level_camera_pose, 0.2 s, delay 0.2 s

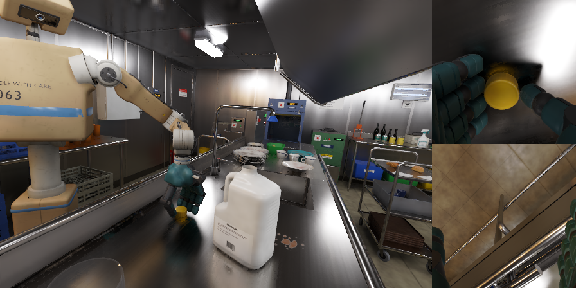R -653 211 124, 0 100 0, 92 0 39, 156, tips 0 -96 181, 43 93 184, 14 93 184, -14 93 184, -43 93 184. L -112 391 734, -1 100 0, -63 0 -78, 45, tips 0 35 178, 43 -36 182, 14 -36 182, -14 -36 182, -43 -36 182. Camera 419, 1 18 98, 100 -6 0
R337553281500600500592500539156t500500500i500500500m500500500r500500500l500500500 L472598434499600500437500422045t500500500i500500500m500500500r500500500l500500500

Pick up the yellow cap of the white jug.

L472598434500600500437500422047t500503502i500507501m500498501r500498501l500507501
